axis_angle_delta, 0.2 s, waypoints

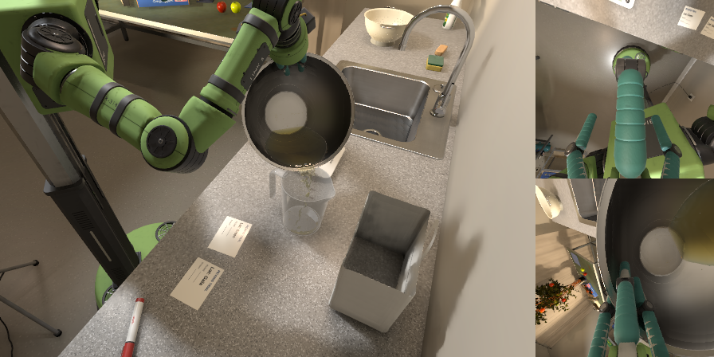R 545 -239 337, 38 54 -75, -5 -80 -60, 24. L 346 -57 449, 0 0 -100, 0 -100 0, 102. Camera 274 -881 673, 22 67 -71, 95 -31 0

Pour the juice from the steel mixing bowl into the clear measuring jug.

right position: -0.2 -0.3 0.4; rotation: 0.67 0.74 0.02 0.6; gripper: 0.0
left position: -0.1 0.1 0.0; rotation: -0.16 -0.88 -0.44 0.1
